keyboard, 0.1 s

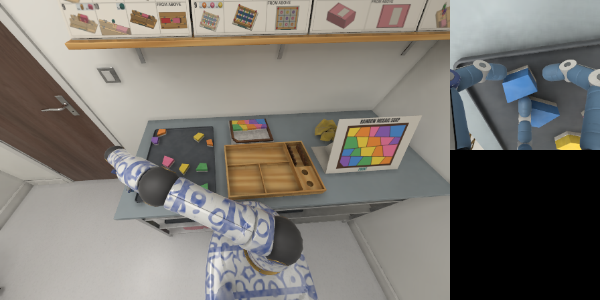R -412 718 333, 0 100 0, 55 0 83, 48, tips 0 -33 137, 27 16 136, -27 16 135. Base. Camera 744, 0 79 61, 100 0 0

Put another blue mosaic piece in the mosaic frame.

> x17 index 0 -1 -1 middle 0 0 -1
